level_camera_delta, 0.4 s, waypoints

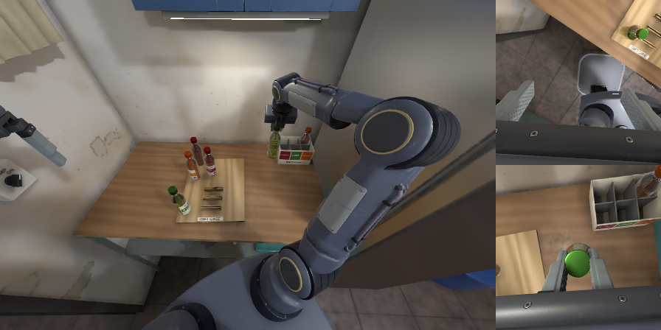R 120 409 572, 3 91 42, 100 0 -7, 25. L -425 233 198, 0 100 0, 91 0 42, 110. Base. Head -25 48. Camera 707, 0 74 67, 100 0 0

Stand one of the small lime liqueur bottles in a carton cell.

R613493622500505500475 L500500500500500500500 B500500500
